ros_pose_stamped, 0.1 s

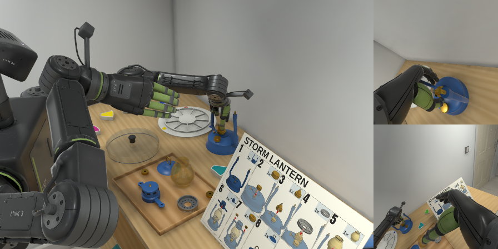R 378 -6 452, 34 73 -60, 91 -41 2, 96, tips 15 -12 123, 21 106 124, 4 106 125, -13 107 122, -28 104 102. L 617 417 102, 0 0 -100, -26 -97 0, 42, tips 15 -18 124, 23 -75 125, 6 -75 125, -10 -40 66, -21 -40 59. Base. Camera 414 -817 870, 5 85 -53, 100 -7 -2
right_pose: {position: {x: 0.3779, y: -0.0064, z: 0.4520}, orientation: {x: -0.749, y: -0.489, z: -0.380, w: 0.237}}
right_gripper: {position: 0.0960}
right_thumb: {thumb_x: 0.0149, thumb_y: -0.0120, thumb_z: 0.1231}
right_index: {index_x: 0.0211, index_y: 0.1056, index_z: 0.1242}
right_middle: {middle_x: 0.0039, middle_y: 0.1062, middle_z: 0.1253}
right_ring: {ring_x: -0.0125, ring_y: 0.1067, ring_z: 0.1216}
right_little: {little_x: -0.0282, little_y: 0.1044, little_z: 0.1022}
left_pose: {position: {x: 0.6168, y: 0.4169, z: 0.1021}, orientation: {x: 0.992, y: -0.129, z: 0.000, w: 0.001}}
left_gripper: {position: 0.0418}
left_thumb: {thumb_x: 0.0146, thumb_y: -0.0183, thumb_z: 0.1242}
left_index: {index_x: 0.0235, index_y: -0.0749, index_z: 0.1251}
left_middle: {middle_x: 0.0062, middle_y: -0.0754, middle_z: 0.1253}
left_ring: {ring_x: -0.0099, ring_y: -0.0402, ring_z: 0.0661}
left_little: {little_x: -0.0211, little_y: -0.0395, little_z: 0.0592}
base: {forward: 0.0000, left: 0.0000, turn_left: 0.000}

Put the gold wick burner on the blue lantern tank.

right_pose: {position: {x: 0.3782, y: -0.0064, z: 0.4519}, orientation: {x: -0.749, y: -0.489, z: -0.380, w: 0.237}}
left_pose: {position: {x: 0.6166, y: 0.4178, z: 0.1105}, orientation: {x: 0.998, y: -0.068, z: -0.001, w: 0.001}}
left_gripper: {position: 0.0422}
left_thumb: {thumb_x: 0.0148, thumb_y: -0.0179, thumb_z: 0.1242}
left_index: {index_x: 0.0234, index_y: -0.0750, index_z: 0.1251}
left_middle: {middle_x: 0.0061, middle_y: -0.0754, middle_z: 0.1252}
left_ring: {ring_x: -0.0100, ring_y: -0.0402, ring_z: 0.0662}
left_little: {little_x: -0.0208, little_y: -0.0396, little_z: 0.0592}
